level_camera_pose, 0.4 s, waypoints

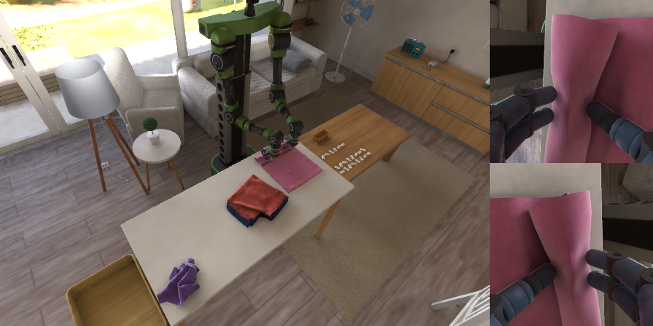R 214 1321 1254, -34 82 46, -49 -57 66, 27, tips 0 -22 145, 12 21 146, -12 22 146. L 352 1321 1368, -36 82 45, 51 57 -64, 28, tips 0 22 145, 12 -22 146, -12 -23 146. Base. Camera 2140, 4 75 66, 100 -5 0
R553830564466582546451443566027t500500500i500500500m500500500 L588830592464582545551557436028t500500500i500500500m500500500 B500500500

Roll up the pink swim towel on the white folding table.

R556829561478593530444462574055t500484500i500515500m500515501 L590829589477593529558537428056t500516501i500485501m500486501
